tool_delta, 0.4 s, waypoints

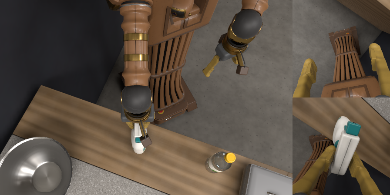R -15 707 205, 0 100 1, -100 0 -2, 23. L 261 690 400, 0 100 0, -91 0 -42, 100. Camera 970, 1 93 38, 100 -1 0

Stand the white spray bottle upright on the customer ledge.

R498514476500501493477 L500499500500500500500
